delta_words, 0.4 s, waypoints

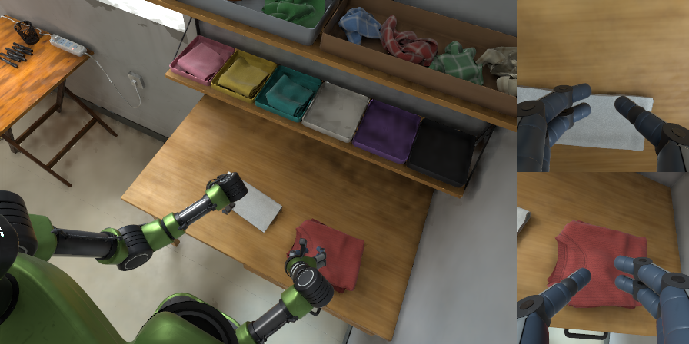R 184 1043 311, 43 70 56, 90 -36 -25, 24, tips 0 -21 146, 12 20 146, -12 20 146. L -125 1142 518, 0 100 -1, -81 1 58, 24, tips 0 21 146, 12 -20 147, -12 -20 147. Base. Camera 2017, 1 86 50, 100 -1 0

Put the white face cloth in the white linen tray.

R right 4 down 4 away 4 tipaway 0 open 1t500499500i500501500m500500500 L right 4 down 2 away 4 tipaway 0 close 1t500500500i500499499m500500500 B573469500
